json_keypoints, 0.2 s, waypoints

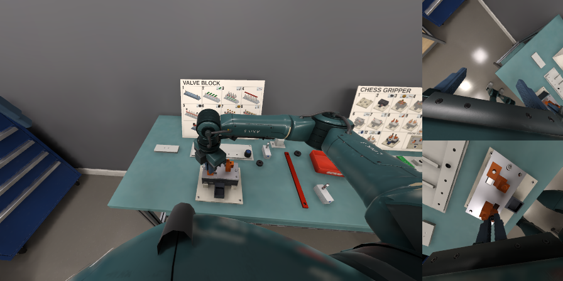R 397 -61 959, 0 -1 -100, -88 -47 0, 9. L 403 400 1210, 24 8 -97, 34 -94 0, 110. Base. Head -10 45. Camera 109 -15 1396, 70 -12 -71, -17 -98 0
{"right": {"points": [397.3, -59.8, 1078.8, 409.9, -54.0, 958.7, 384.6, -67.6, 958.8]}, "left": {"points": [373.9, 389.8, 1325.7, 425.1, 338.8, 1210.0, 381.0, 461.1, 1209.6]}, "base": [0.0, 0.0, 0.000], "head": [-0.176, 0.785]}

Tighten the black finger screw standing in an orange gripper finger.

{"right": {"points": [398.7, -59.2, 1078.8, 408.6, -59.3, 958.8, 388.6, -59.0, 958.8]}, "left": {"points": [374.2, 389.9, 1325.5, 425.4, 338.9, 1209.7, 381.2, 461.2, 1209.3]}, "base": [0.0, 0.1, 0.000]}
